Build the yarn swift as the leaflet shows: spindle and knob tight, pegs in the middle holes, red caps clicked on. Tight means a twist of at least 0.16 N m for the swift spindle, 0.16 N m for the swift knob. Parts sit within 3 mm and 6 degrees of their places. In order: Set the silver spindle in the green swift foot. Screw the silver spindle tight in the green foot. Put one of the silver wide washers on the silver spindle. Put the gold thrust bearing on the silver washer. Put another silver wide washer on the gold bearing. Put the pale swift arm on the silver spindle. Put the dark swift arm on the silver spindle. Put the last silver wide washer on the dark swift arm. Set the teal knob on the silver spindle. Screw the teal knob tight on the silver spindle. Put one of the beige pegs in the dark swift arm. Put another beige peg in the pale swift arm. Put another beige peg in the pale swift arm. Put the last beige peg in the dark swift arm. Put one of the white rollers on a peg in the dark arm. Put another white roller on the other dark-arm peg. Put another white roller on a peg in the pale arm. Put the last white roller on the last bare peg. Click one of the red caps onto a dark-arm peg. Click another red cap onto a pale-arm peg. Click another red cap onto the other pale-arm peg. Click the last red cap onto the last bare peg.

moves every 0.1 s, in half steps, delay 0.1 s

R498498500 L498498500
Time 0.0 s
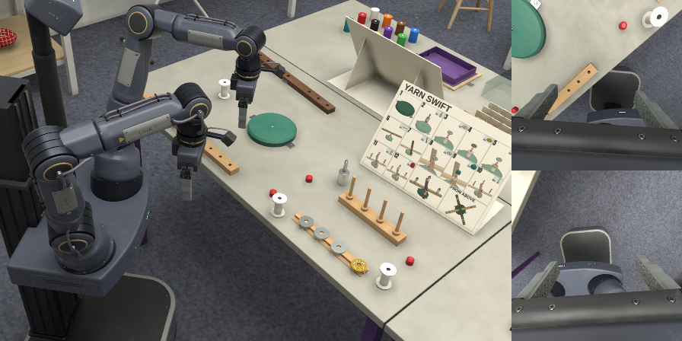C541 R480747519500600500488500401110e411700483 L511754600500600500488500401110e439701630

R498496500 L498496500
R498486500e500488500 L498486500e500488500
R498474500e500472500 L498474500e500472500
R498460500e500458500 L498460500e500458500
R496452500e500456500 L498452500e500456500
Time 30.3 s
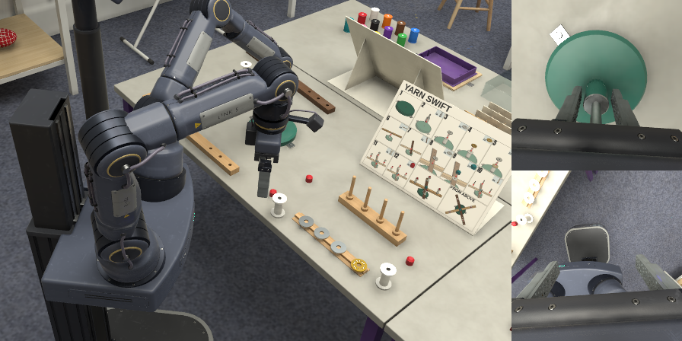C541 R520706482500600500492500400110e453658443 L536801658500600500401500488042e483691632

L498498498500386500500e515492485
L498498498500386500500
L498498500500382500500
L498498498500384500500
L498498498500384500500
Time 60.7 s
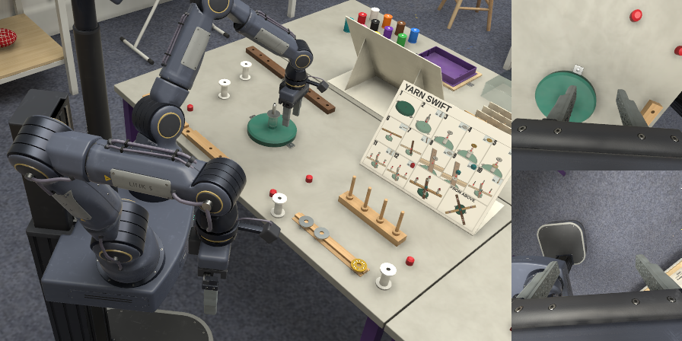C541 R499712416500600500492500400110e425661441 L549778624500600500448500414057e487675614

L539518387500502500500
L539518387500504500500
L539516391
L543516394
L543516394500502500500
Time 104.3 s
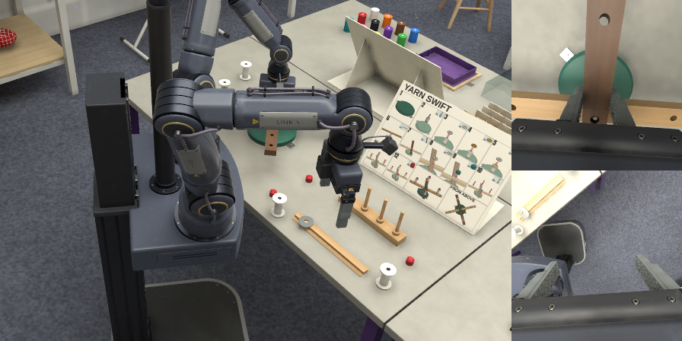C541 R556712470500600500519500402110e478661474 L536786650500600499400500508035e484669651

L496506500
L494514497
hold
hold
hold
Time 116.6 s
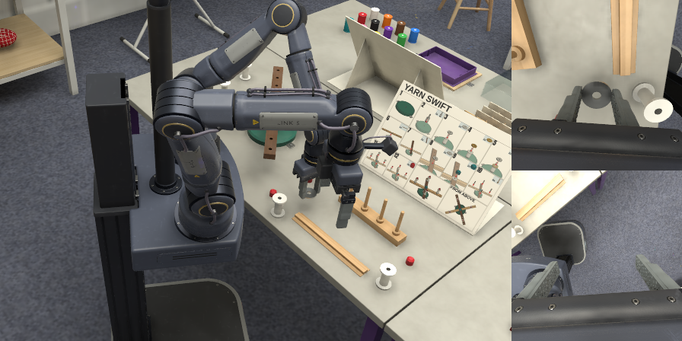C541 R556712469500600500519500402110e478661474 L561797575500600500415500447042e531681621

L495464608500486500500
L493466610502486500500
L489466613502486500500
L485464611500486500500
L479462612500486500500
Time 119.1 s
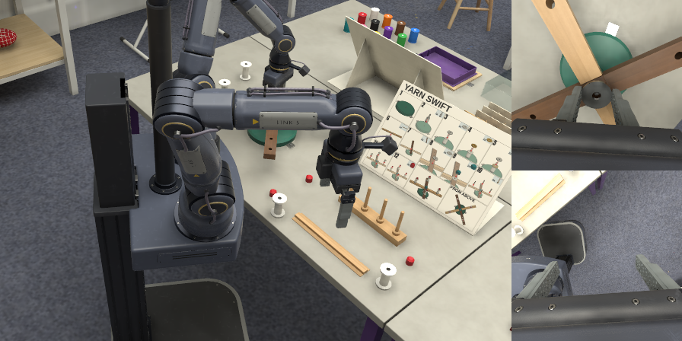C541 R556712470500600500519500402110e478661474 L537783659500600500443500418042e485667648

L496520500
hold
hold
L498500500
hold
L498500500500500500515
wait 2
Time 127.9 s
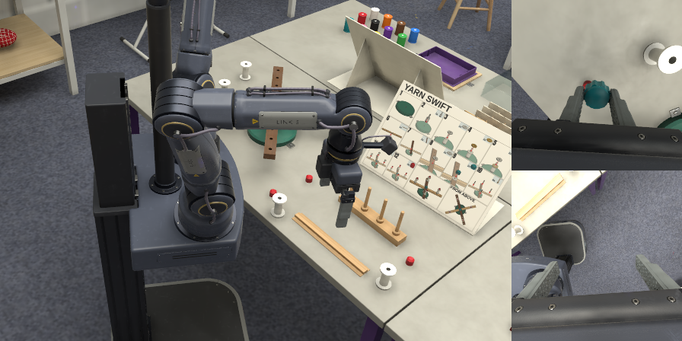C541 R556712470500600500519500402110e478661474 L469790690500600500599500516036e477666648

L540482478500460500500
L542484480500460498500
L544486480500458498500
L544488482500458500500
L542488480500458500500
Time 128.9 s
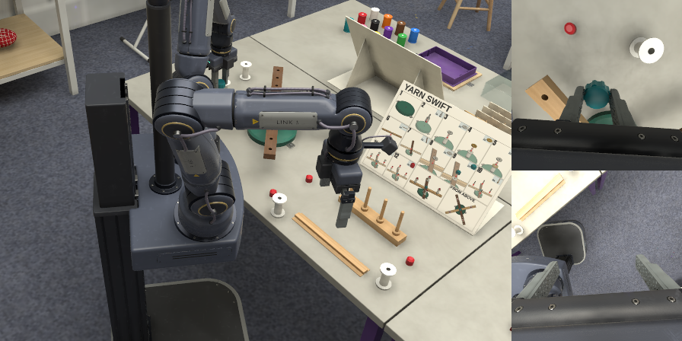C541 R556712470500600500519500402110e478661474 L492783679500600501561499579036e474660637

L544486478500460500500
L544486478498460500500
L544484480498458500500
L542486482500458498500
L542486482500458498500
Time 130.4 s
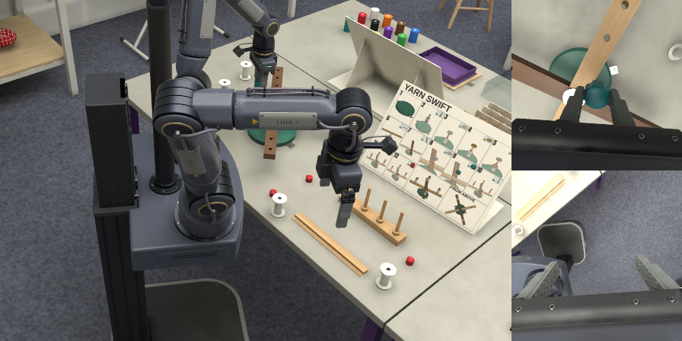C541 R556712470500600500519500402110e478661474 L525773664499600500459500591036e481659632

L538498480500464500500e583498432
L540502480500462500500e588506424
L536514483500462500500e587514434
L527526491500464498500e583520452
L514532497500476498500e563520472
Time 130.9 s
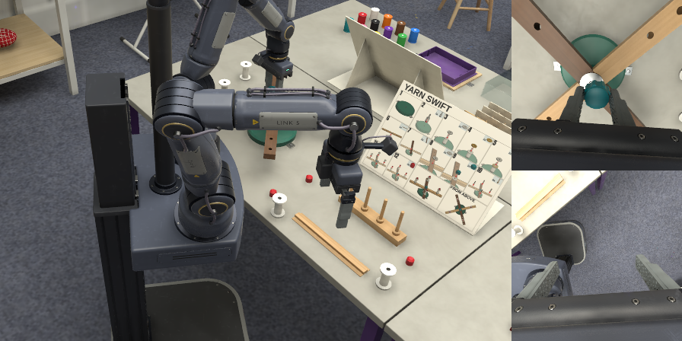C541 R556712469500600500519500402110e478661474 L535775659499600500431500573036e503661616

L502530498500488500500e541516488
L496518498500496500500
L496506498
L498500500
hold
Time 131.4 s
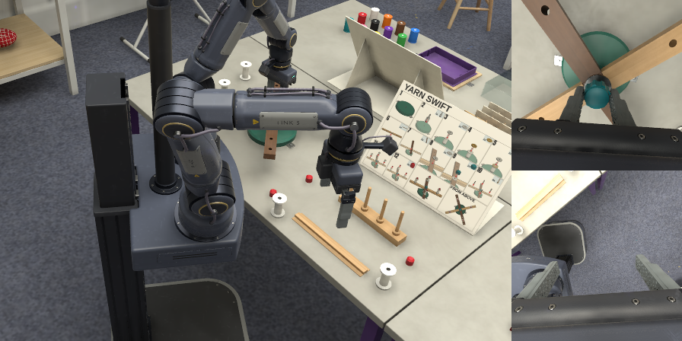C541 R556712470500600500519500402110e478661474 L536780658500600500425500566036e508663614

hold
hold
hold
L498498502
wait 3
L496500500
L496504502e513504493
L496508502e519508490
L498512502e521510492
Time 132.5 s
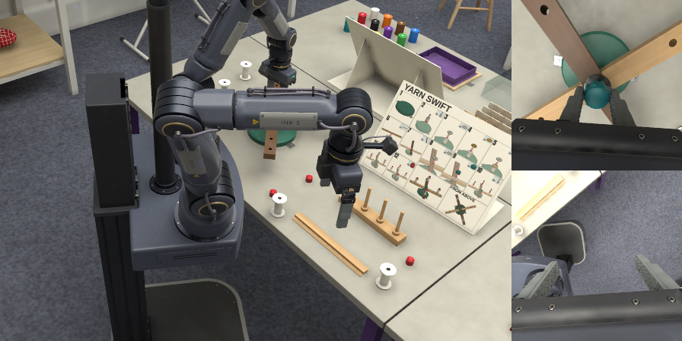C541 R556712470500600500519500402110e478661474 L536780659500600500425500566036e509664614

L500514500e518510496
L500512500e518510496
hold
hold
hold
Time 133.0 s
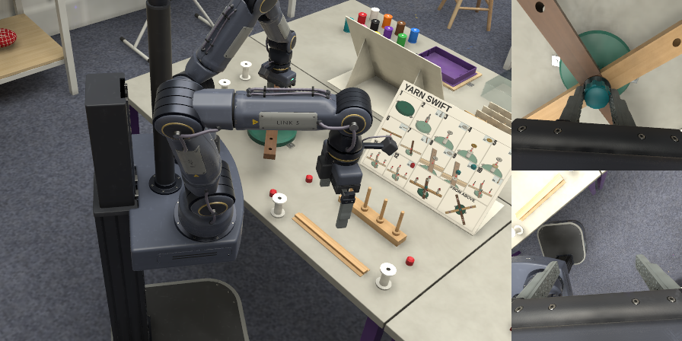C541 R556712469500600500519500402110e478661474 L536782659500600500425500566036e513666612

L500506500500542500500e502502504
L498506500500586500500
L498506500500608500500
L498506502500610500500
L498506502500612500500e461490550
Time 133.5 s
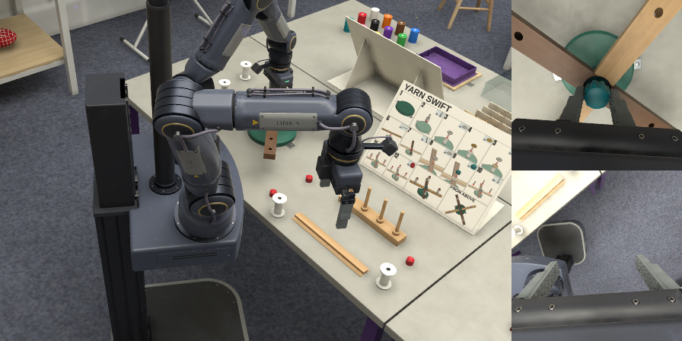C541 R556712469500600500519500402110e478661474 L536783659499600500472499596036e509664618

L496504500500612500500
L496504500500610500500
L496506500500610500500
L496506500500612500500
L498506502500610500500
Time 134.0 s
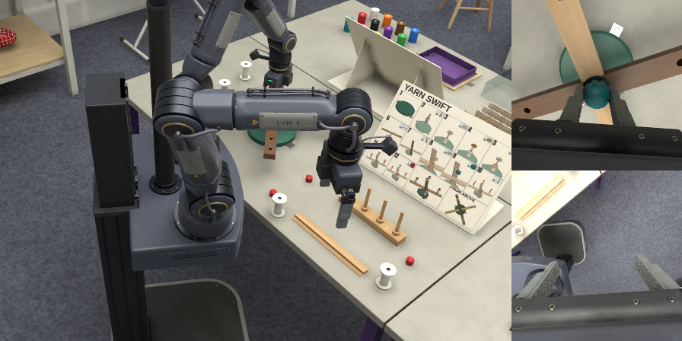C541 R556712469500600500519500402110e478661474 L536783658500600501556500583036e501662626

L498504502500610500500
L498504502500612500500
L498504502500612500500
L498504504500610500500
L498504502500610500500
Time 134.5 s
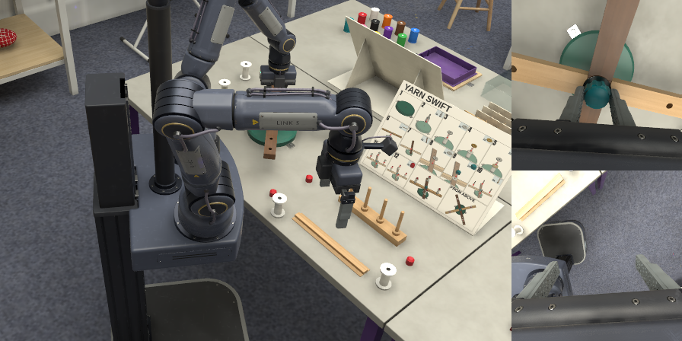C541 R556712469500600500519500402110e478661474 L536783659500600500600500491036e494663634

L498504502500612500500
L498504502500612500500
L498504502500610500500
L498504502502608500500
L498504502500612500500
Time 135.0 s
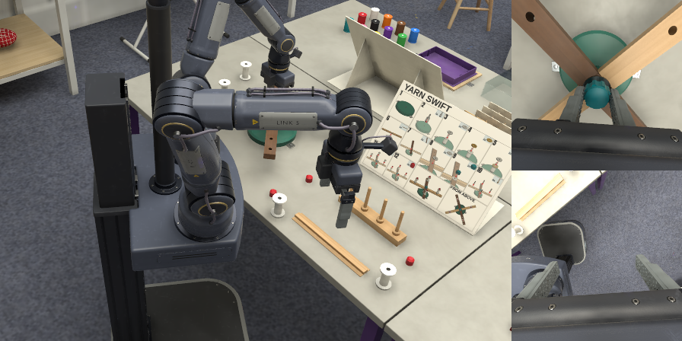C541 R556712469500600500519500402110e478661475 L536783659500600500549500413036e491663639

L498504502500612500500
L498504502502610500500
L498504502500612500500
L498504500500610500500
L498504500500610500500
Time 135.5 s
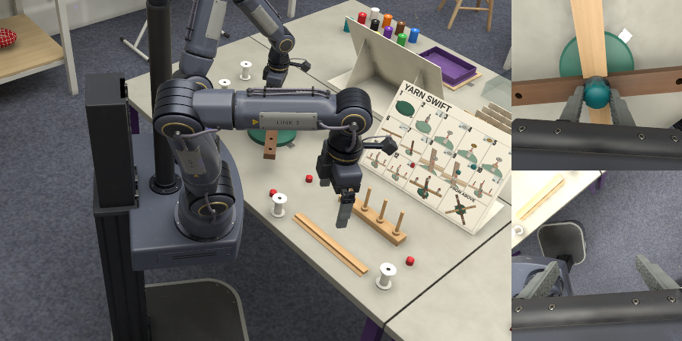C541 R556712470500600500519500402110e478661475 L536783659500600499456499410036e488664642

L498504500500612500500
L498504500500612500500
L498504500500612500500
L500504500500610500500
L500504500500610500500
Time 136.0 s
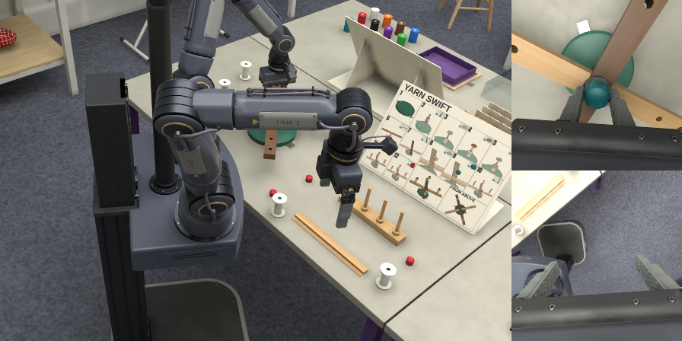C541 R556712470500600500519500402110e478661475 L536783659500600500401500485036e486666645

L498504500500612500500
L498504500500610500500
L498504500500612500500
L498504500500606500515
L498504500500570500511
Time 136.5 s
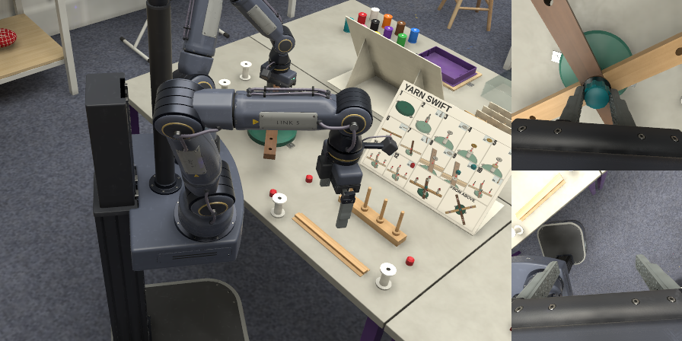C541 R556712470500600500519500402110e478661474 L536783659500600500432500573036e484667648

L498502500500528500500
hold
L498500500
hold
hold
hold
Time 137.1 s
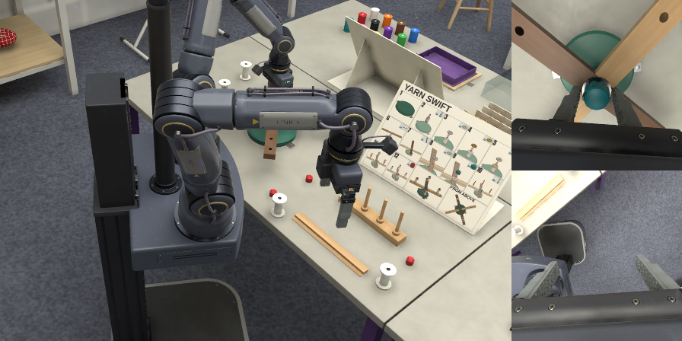C541 R556712470500600500519500402110e478661474 L536783659499600500449500586047e484667648

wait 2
L498498498500454500500
L498498498500410500500
L498498498500386500500
L498498500500384498500
L498498500500386498500
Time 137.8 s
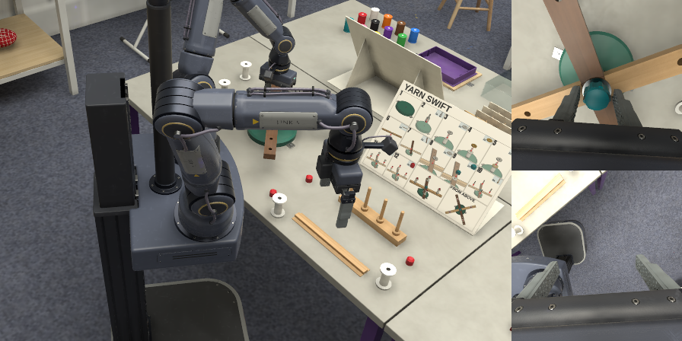C541 R556712470500600500519500402110e478661474 L536783659500600500405500530047e485666646

L498498500500386500500
L498498500500386502500
L498500500500386500500
L498500500500384500500
L496500500500382500500
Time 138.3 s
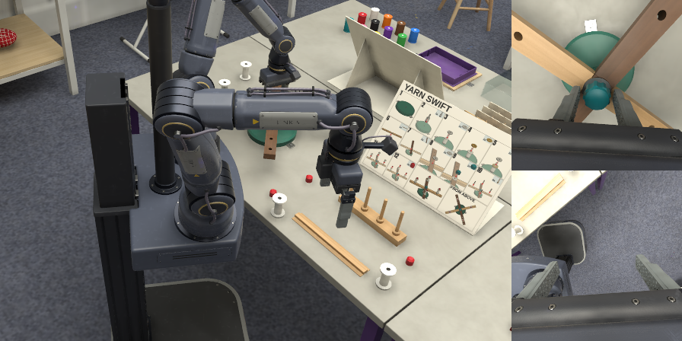C541 R556712470500600500519500402110e478661474 L536783659500600500417500444047e487665644

L498498500500382500500
L498500500500384500500
L498500500500386500500
L498500500500384500500
L498500500500386500500
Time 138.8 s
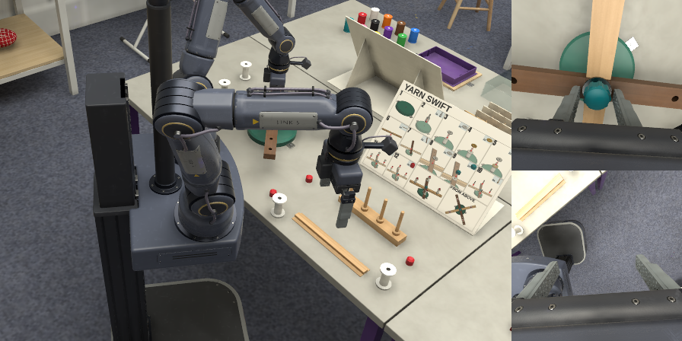C541 R556712470500600500519500402110e478661474 L536783659500600500506500400047e489664641

L498500500500384500500
L500498500500382500500
L500498498500382500500e516494477
L498498498500386500500
L496498500500386500500
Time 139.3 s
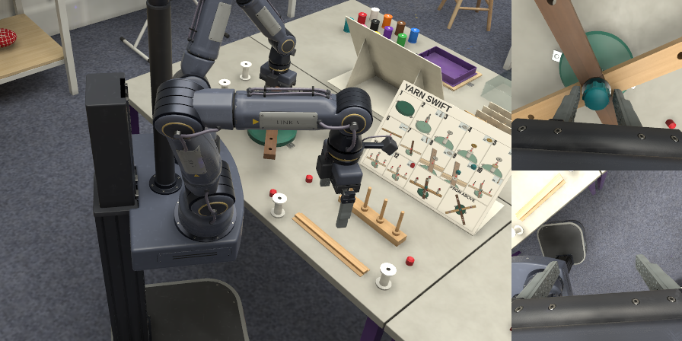C541 R556712470500600500519500402110e478661474 L536783659500600500588500453047e493663637

L496498502500384498500
L498498500500382498500
L498500500500384500500
L500500500500386500500
L500500500500384500500
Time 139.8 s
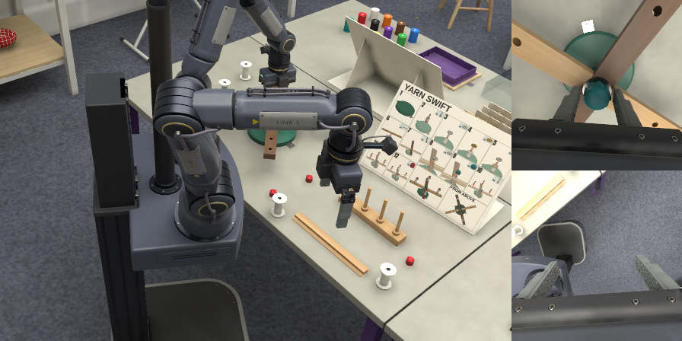C541 R556712470500600500519500402110e478661474 L536783659500600500580500560047e498662630

L498498500500384500500
L498498500500386500500
L498498500500384500500
L498500500500384500500
L498500500500384500500
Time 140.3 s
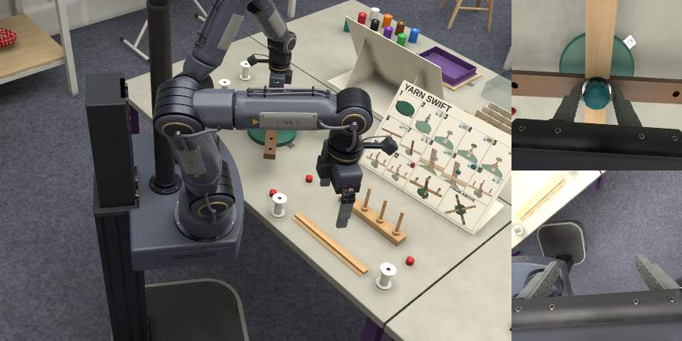C541 R556712470500600500519500402110e478661474 L536783659500600500500500600047e504663623

L498500500500384500500e545514448
L498498500502394500500e559524433
L500498500502430500500e547522446
hold
hold
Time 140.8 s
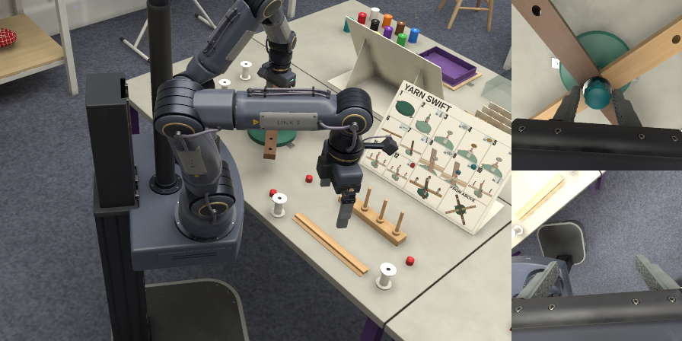C541 R556712469500600500519500402110e478661474 L537783658499600500427499568047e516667609

L496500502500500500460
L496500500500500500460
L498500500500500500460
hold
L498498500500502500464
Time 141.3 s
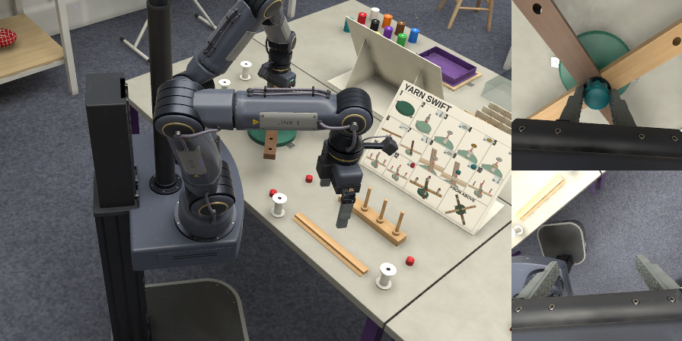C541 R556712470500600500519500402110e478661474 L536783659499600500427499568035e516667609

hold
hold
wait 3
L498498500498544500500
L498498500498590500500
L496498500500614500500
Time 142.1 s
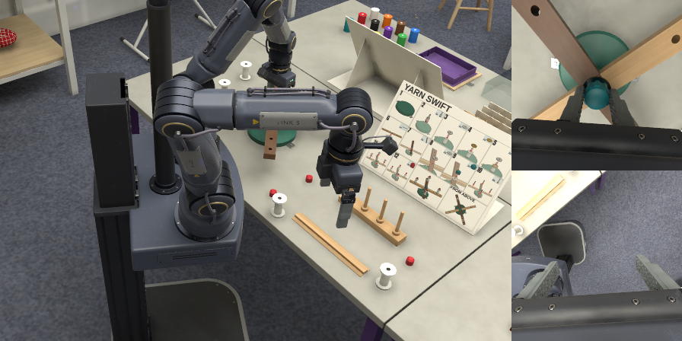C541 R556712469500600500519500402110e478661474 L536783659499600500442499581035e513666613

L496498502500616500500
L496498502498614500500
L496498502500616500500
L496498502500618500500
L496498502500614500500
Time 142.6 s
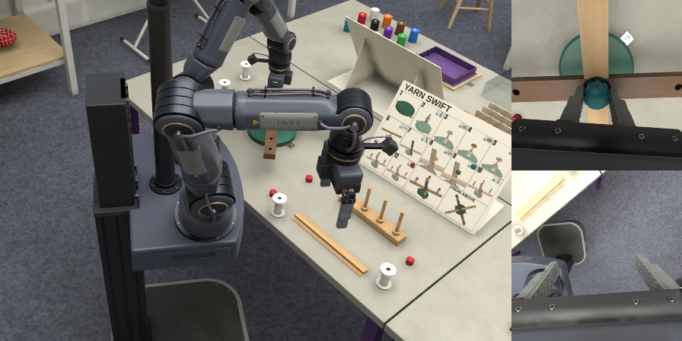C541 R556712469500600500519500402110e478661474 L536783659500600501540499592035e503663623

L496498500500614500500
L496498500500614502500
L496498500500616502500
L496498502500614500500
L496500502500616502500
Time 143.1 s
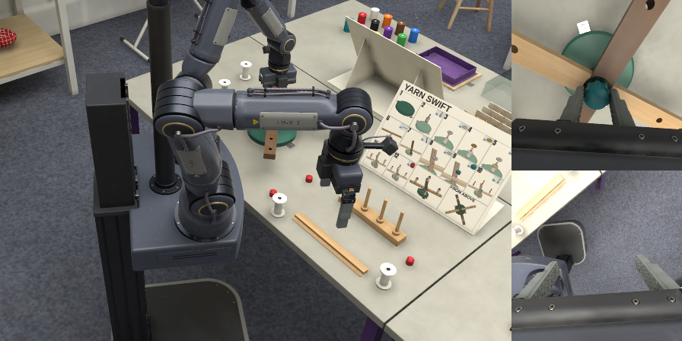C541 R556712470500600500519500402110e478661474 L536783659501600500599499514035e496662632

L498500502500616502500
L498500502500616500500
L498500502502616500500
L498500502502614500500
L498500502502616500500
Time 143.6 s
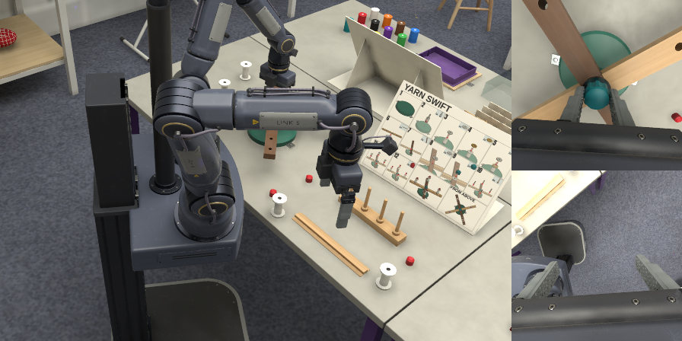C541 R556712470500600500519500402110e478661474 L536783659501600500564499423035e492663637

L498500500502616500500
L498500500502618500500
L498500500502616500500
L498498500502618500500
L500498500502616500500
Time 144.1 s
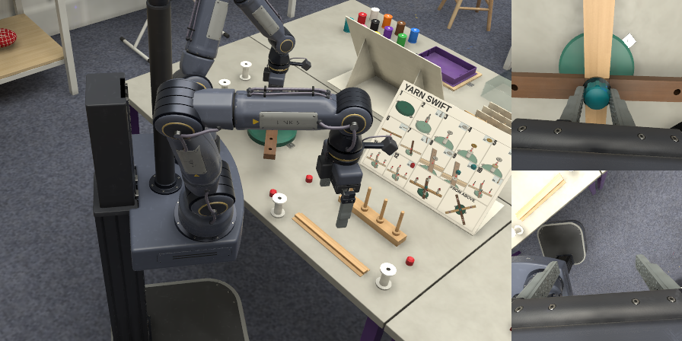C541 R556712470500600500519500402110e478661475 L536783659500600499467500406035e489664641

L500498498500616500500
L498498498500616498500
L498498498500618498500
L498500498500616500500
L496500498500616500500
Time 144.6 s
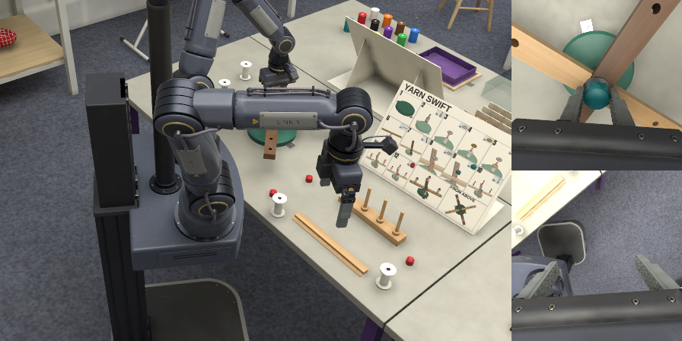C541 R556712470500600500519500402110e478661475 L536783659499600500402499480035e487665645

L496500500500614500500
L496500500500618500500
L496498500500618500500
L496498500500606500514
L496498500500570500511
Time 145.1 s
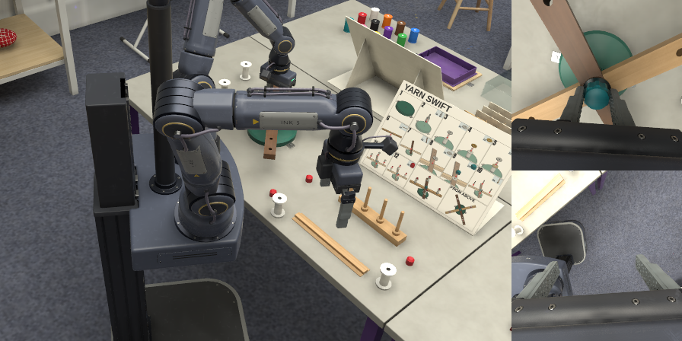C541 R556712470500600500519500402110e478661474 L536783659500600500432499573035e485667647

hold
hold
hold
hold
hold
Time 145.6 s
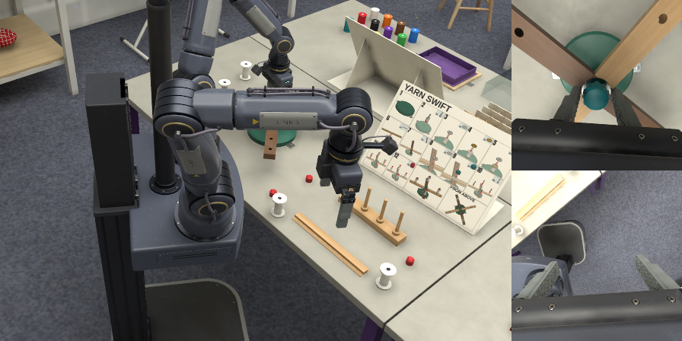C541 R556712470500600500519500402110e478661474 L536783659500600500449499586046e484667648

hold
L500500500500454500500
L500500500500410500500
L500500500500386500500
L498498500500384498500
L496498500500384498500
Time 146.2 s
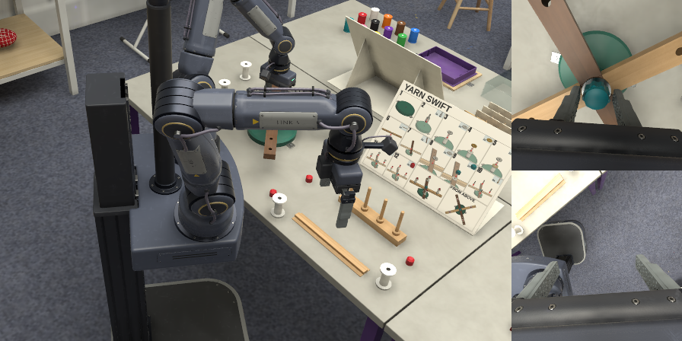C541 R556712470500600500519500402110e478661474 L536783659499600500414499550046e486666646

L496498498500382500500
L498500500500384500500
L500500500500382500500
L498500500500386500500
L498498500500386500500
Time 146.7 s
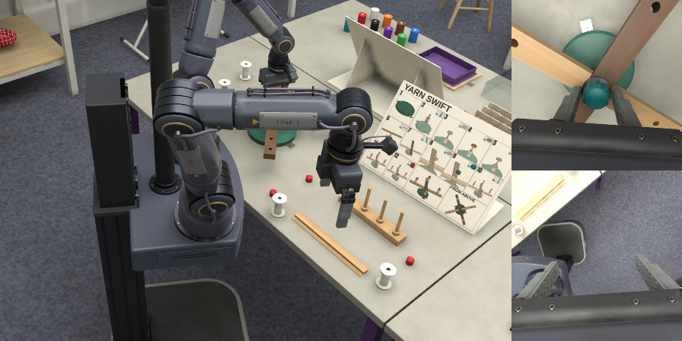C541 R556712470500600500519500402110e478661474 L536783659500600500418500443046e488665643

L498498502500384500500
L498500500500384500500
L496500500500384500500
L496498500500382500500e514494479
L498498500500384500500
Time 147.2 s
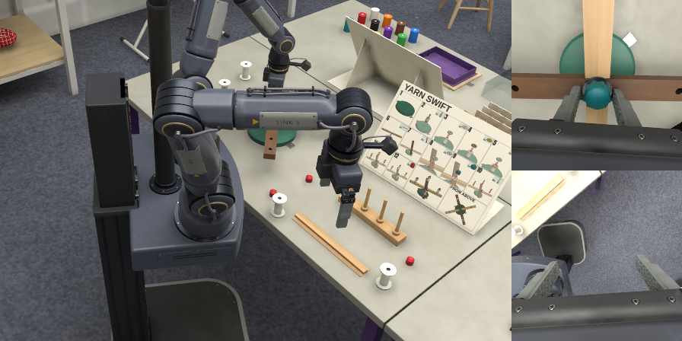C541 R556712470500600500519500402110e478661474 L536783659500600500506500400046e491664639

L500500498500384500500
L500500498500384498500
L500498500500384498500
L498498500500384500500
L498500500500382500500
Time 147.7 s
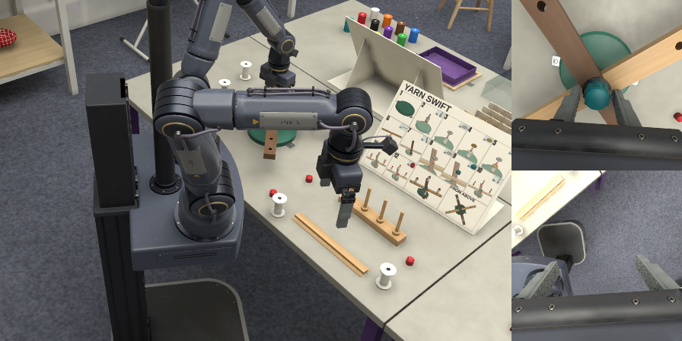C541 R556712470500600500519500402110e478661474 L536783659501600500583500444046e494663635

L496500500500386500500
L496498498500384500500
L498498500500384500500
L498500500500384500500
L498500500500386500500
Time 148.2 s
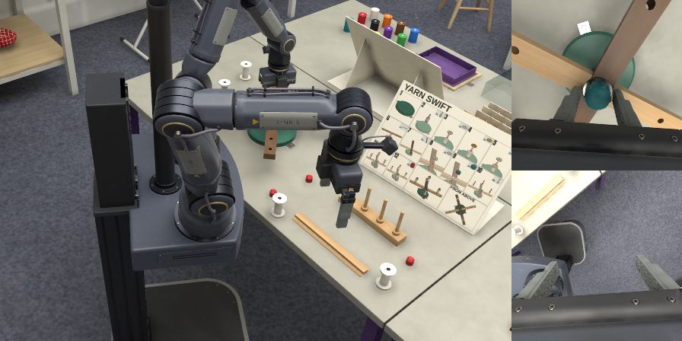C541 R556712470500600500519500402110e478661474 L536783659500600500590500543046e499662629

L498500500500384500500
L500498500500384498500
L500498500500386500500
L498500500500384500500
L498500500502386500500
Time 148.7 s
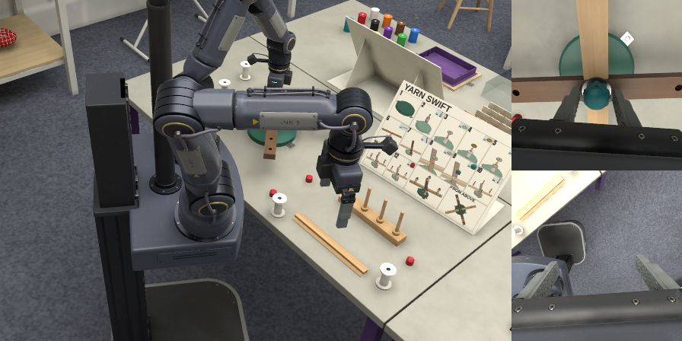C541 R556712470500600500519500402110e478661474 L536783659499600500501500600046e508664618

L498500500502384500500
L498498498500392500500e547522446
L498498500500432498500
L498498500500472500500
L498500500
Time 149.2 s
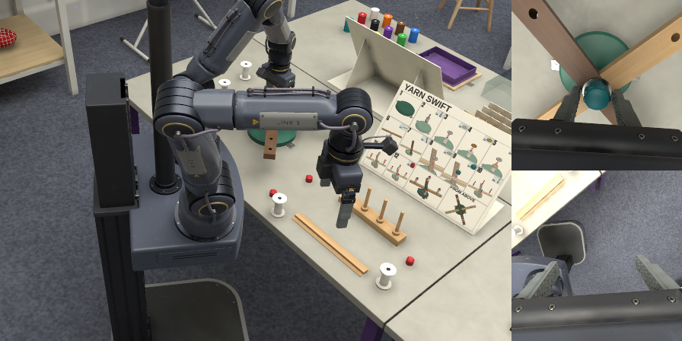C541 R556712469500600500519500402110e478661474 L536783658500600500427500568046e517668609

L498500500500502500460
L498500500500502500460
L498498500500500500460
L498498500500500500460
L498498500500500498490
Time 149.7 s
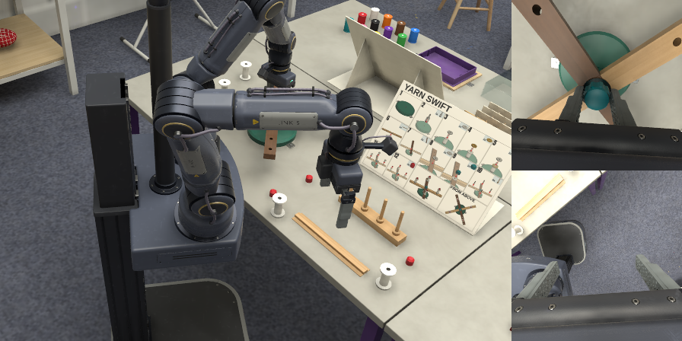C541 R556712470500600500519500402110e478661474 L536783658499600500427499568036e517668609

L498498500500500500490
L498498500500500500490
hold
hold
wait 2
L498498500500546500500
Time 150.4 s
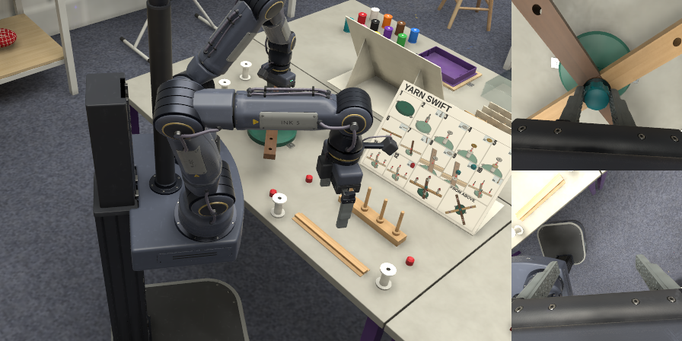C541 R556712470500600500519500402110e478661474 L536783658499600500427499568036e517668609

L500500500500592500500
L498500500500614500500
L498500500500618500500
L498500500500616500500
L498500500500618500500
